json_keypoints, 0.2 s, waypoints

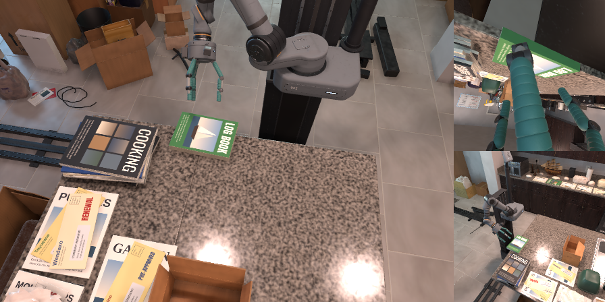R 239 -349 1012, 76 10 -64, -62 41 -67, 115. Base. Camera 1024 -113 1933, -53 -9 -84, -18 98 0
{"arm": {"points": [148.0, -360.7, 1089.0, 280.8, -376.5, 1056.7, 197.3, -320.9, 966.8]}, "base": [0.0, 0.0, 0.000]}

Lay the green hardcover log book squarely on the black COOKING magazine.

{"arm": {"points": [129.3, -348.2, 1060.5, 265.1, -366.8, 1049.1, 196.3, -317.4, 944.4]}, "base": [-0.1, -0.1, -0.001]}
